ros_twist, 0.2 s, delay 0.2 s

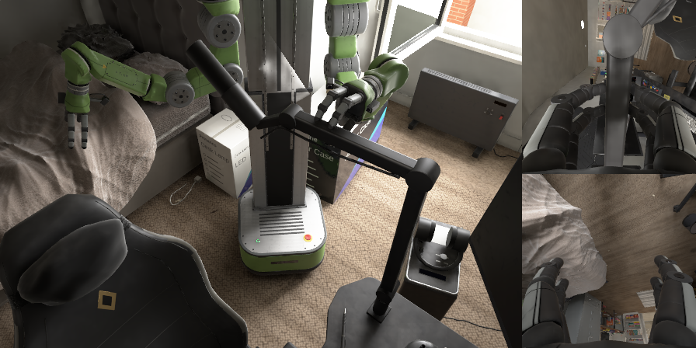R 259 -688 1110, 14 -37 -92, 93 36 0, 126, tips 18 -74 147, 18 74 147, -18 74 147, -18 -74 147. L 622 43 1369, 70 -72 -2, -5 -2 -100, 28, tips 19 34 148, 18 -10 143, -18 -10 143, -18 33 148. Camera 1249 -104 1879, -70 1 -72, 5 100 -4

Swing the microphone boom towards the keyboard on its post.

right_twist: {linear: {x: -0.001, y: 0.000, z: 0.000}, angular: {x: 0.00, y: 0.00, z: 0.00}}
right_gripper: {position: 0.126}
right_thumb: {thumb_x: 0.000, thumb_y: 0.000, thumb_z: 0.000}
right_index: {index_x: 0.000, index_y: 0.000, index_z: 0.000}
right_middle: {middle_x: 0.000, middle_y: 0.000, middle_z: 0.000}
right_ring: {ring_x: 0.000, ring_y: 0.000, ring_z: 0.000}
left_twist: {linear: {x: 0.022, y: -0.016, z: -0.008}, angular: {x: 0.00, y: 0.00, z: 0.09}}
left_gripper: {position: 0.013}
left_thumb: {thumb_x: 0.000, thumb_y: 0.000, thumb_z: 0.000}
left_index: {index_x: 0.000, index_y: 0.000, index_z: 0.000}
left_middle: {middle_x: 0.000, middle_y: 0.000, middle_z: 0.000}
left_ring: {ring_x: 0.000, ring_y: 0.000, ring_z: 0.000}
